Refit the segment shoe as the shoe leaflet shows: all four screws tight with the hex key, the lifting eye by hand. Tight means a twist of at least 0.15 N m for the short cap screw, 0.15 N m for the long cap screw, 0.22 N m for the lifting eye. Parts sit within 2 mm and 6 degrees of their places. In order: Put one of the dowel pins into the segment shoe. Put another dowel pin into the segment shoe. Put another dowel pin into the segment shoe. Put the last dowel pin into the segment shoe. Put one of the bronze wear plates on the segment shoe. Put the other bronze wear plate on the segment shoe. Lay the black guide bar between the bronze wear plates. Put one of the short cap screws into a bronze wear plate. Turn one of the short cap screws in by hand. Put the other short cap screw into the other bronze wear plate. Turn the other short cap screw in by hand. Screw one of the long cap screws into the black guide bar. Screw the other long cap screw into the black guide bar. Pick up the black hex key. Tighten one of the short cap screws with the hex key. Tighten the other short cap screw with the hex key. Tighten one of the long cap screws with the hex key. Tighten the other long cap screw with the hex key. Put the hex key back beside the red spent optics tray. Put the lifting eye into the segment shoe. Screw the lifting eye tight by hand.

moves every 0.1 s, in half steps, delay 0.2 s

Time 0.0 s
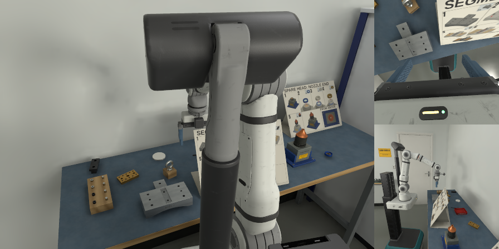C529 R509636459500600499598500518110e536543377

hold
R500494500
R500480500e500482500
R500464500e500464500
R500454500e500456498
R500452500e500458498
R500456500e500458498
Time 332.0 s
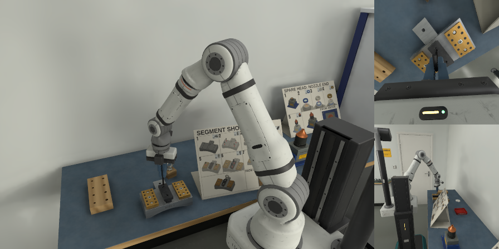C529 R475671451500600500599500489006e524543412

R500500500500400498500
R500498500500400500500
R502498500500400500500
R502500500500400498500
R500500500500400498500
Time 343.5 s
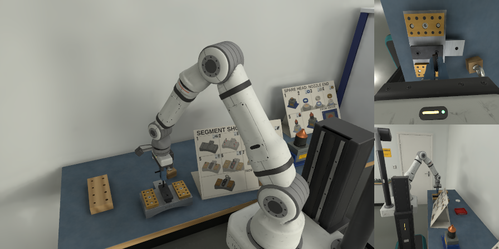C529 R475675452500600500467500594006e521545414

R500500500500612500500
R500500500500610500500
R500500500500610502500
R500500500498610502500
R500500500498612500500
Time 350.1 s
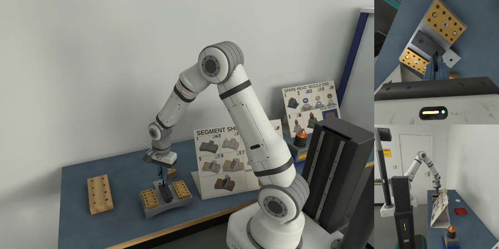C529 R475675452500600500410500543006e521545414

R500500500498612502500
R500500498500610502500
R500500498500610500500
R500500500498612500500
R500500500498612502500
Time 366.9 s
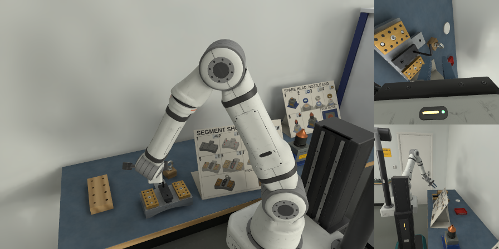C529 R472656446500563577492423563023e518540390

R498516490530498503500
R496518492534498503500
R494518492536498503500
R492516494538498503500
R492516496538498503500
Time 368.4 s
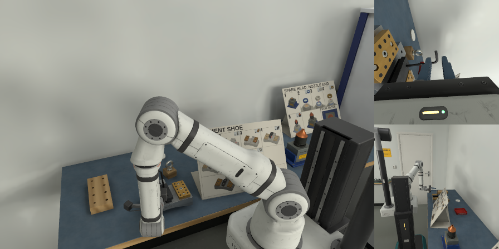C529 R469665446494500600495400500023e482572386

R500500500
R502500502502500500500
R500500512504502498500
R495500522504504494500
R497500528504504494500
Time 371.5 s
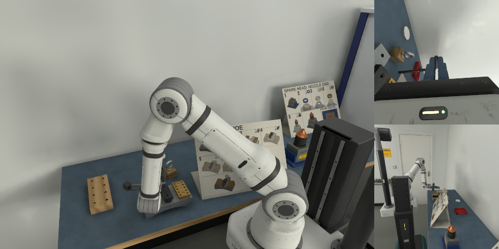C529 R468657458498505600490401505006e490563395

R497488590466508491500
R497486590466508491500
R497486590464508489500
R497488588464510489500
R497490586466510491500
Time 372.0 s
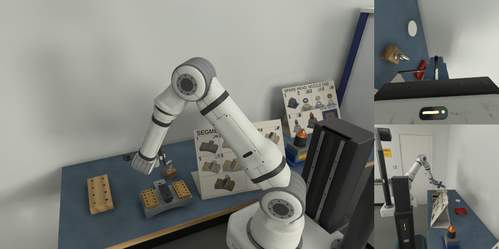C529 R467654483509536593482409537006e504553407

R499496582468508491500
R503504572470504493500
R506510560476502497500
R506512544482502499500
R507514532484502499500
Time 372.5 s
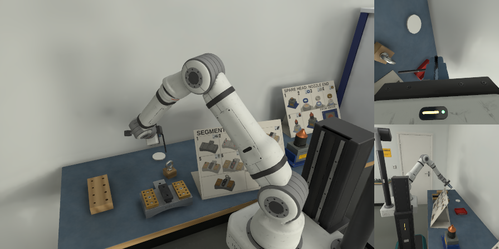C529 R467653505519561577480426564006e510553418

R511516532484502499500
R517520537482502499500
R526530545478502501500
R540538550472500505500
R558546550468500507500
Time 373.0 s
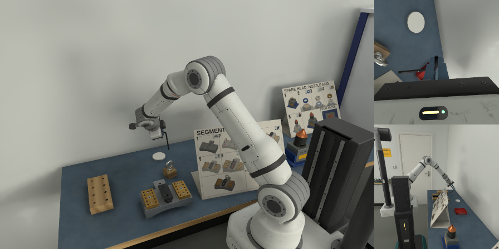C529 R470658515520573565481437576006e512557427

R570550551466502507500
R574552549464502507500
R574552547464500509500
R574552543464500509500
R573552535466500509500
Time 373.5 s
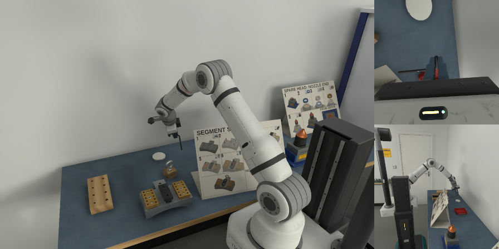C529 R485670528517589542485460590006e520563442

R565554518468500511500
R558554502472500511500
R552552488478500511500
R545552482480500511500
R533554485484500509500
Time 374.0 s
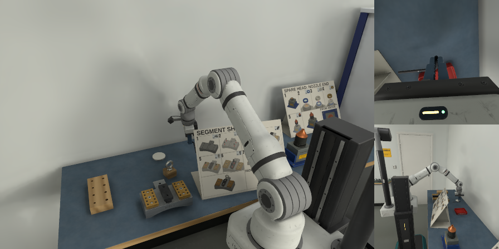C529 R504684534507599513488488599006e530574457

R522556491490500506500
R510546494496500504500
R504530496
R502514498
hold
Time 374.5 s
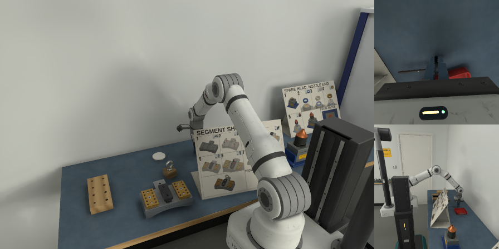C529 R511699531499600500489500599006e535580463

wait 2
R498502500
R498506500
R498510500
R500510500
R500508500
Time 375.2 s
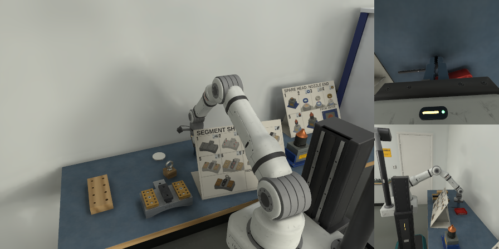C529 R511701531499600500489500599006e535582464

R500508500
R500508500
R500500500
hold
hold
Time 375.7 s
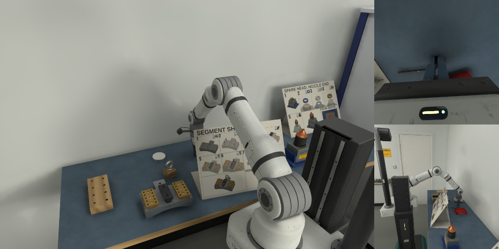C529 R511703531500600501489499599006e535583464

hold
hold
hold
R500500498500500500513
hold
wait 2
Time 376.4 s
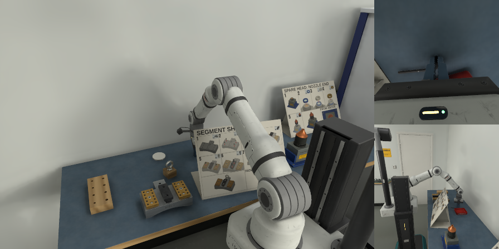C529 R511703531499600500489500599006e535583464

R500498500
R500484500
R500468500500500500512
R494458494500496500500
R488458488500494500500
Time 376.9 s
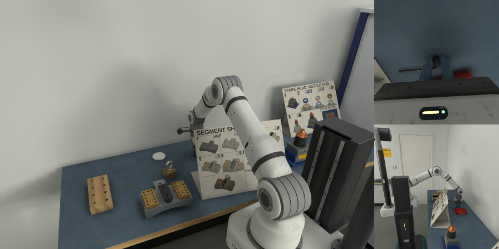C529 R511702531500600500489500599019e535582464

R481462481500492500500
R475470475498488500500
R465472465498484498500
R456470452500480498500
R444458442500476500500
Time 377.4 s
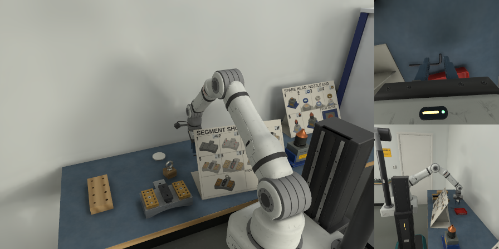C529 R508692527499600500482500598031e534575459

R436450436500474500500
R430446435500474500500
R430444437498476500500
R442452440498478500500
R456466440500480500500
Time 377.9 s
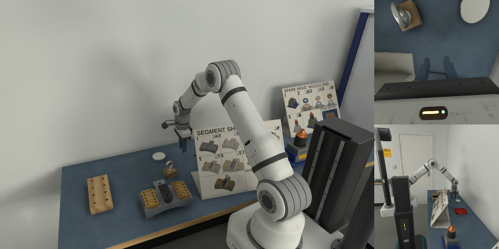C529 R492680512500600500461500592031e527564447

R470482445500482500500
R480494449498484500500
R488508458498488500500
R491520466500490500500
R495528478
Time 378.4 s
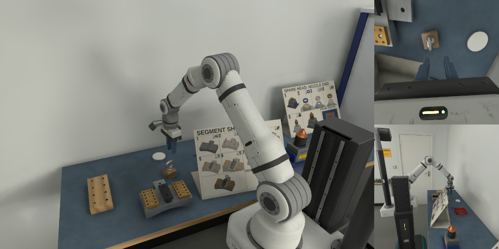C529 R481673496501600500445500583031e524557437

R498528490
R500518500
hold
hold
R498512498
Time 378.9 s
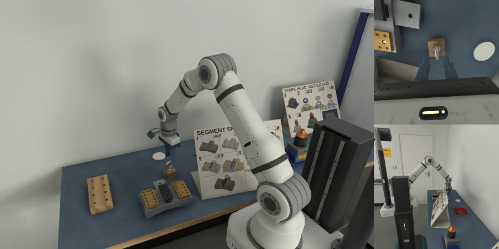C529 R480678491501600500441500581031e521557436

R494526496500500502500
R494538496
R498540498
R500536500
R500526500
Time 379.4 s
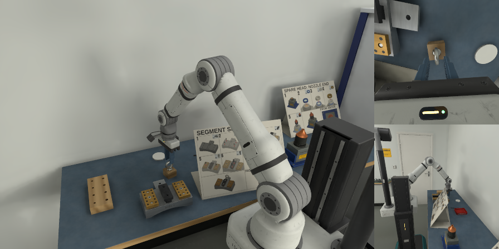C529 R479683491500600500441500581031e520560438

R500514500
hold
hold
R500498500500500500470
hold
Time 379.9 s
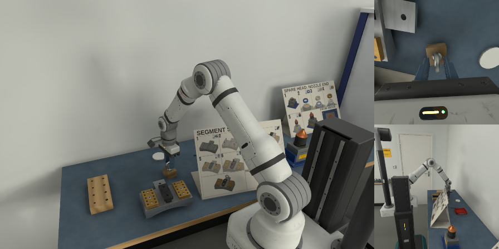C529 R479689491500600500441500581031e518563440

hold
R500500500
hold
hold
hold
hold
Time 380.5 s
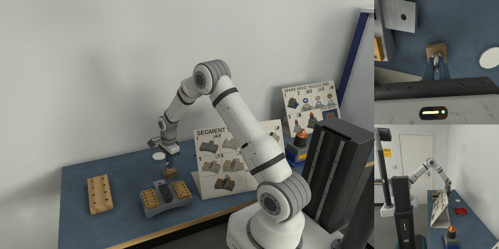C529 R479689491500600500441500581010e518563440

R500484500
R498468498
R492460492500504500500
R487464485500510500500
R479472475500514500500
R473478469500518500500
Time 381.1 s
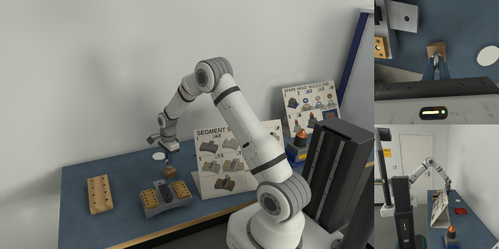C529 R478684490500600500442500581010e519560438

R475484467500518500500
R479488467498514500500
R485488463498514500500
R490488458500518500500
R494486452500520500500
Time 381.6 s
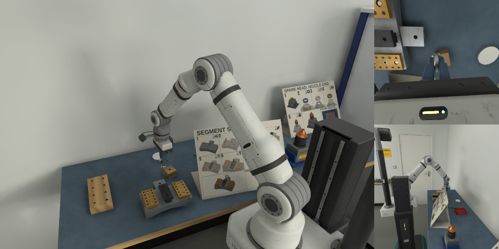C529 R472678482500600500454500589010e518556432

R496486448500518500500
R496490456500516500500
R495498466498512500500
R497516478498508500500
R496530488
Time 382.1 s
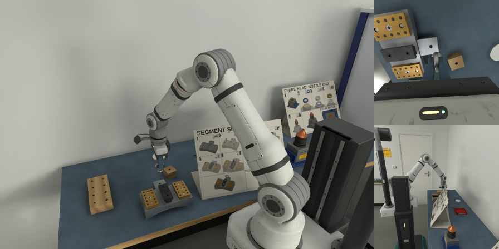C529 R470675470500600500470500595010e518551424

R498534494500502500500
R500528498
R502516500
hold
hold
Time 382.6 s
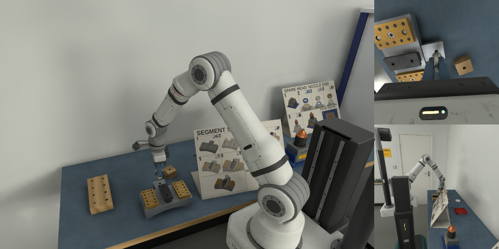C529 R469681467500600500474500597010e515554425

hold
R498500500
R498506498
R498510498
R498510498
R498508500
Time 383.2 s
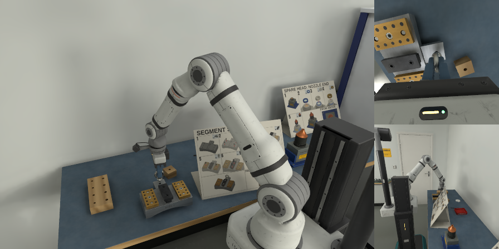C529 R469684466500600500474500597010e514554426

R500508500
R500510500
R502510500
R500498500
hold
